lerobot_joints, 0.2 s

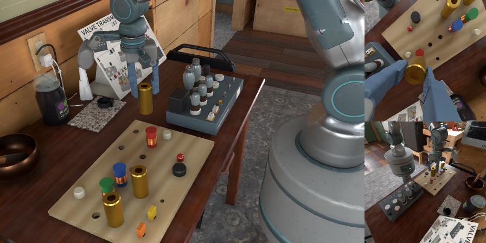R joints -14 29 104 0 47 54, 554 131 213, 1 0 -100, 64 77 1, 40. Torso joints 184. Camera -32 693 696, 48 -64 -59, -80 -60 0
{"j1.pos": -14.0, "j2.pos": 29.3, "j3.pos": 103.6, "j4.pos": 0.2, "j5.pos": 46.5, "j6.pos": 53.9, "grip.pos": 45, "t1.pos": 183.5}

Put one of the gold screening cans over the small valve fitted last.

{"j1.pos": -7.1, "j2.pos": 26.7, "j3.pos": 106.2, "j4.pos": -0.7, "j5.pos": 46.9, "j6.pos": 47.3, "grip.pos": 34, "t1.pos": 183.6}
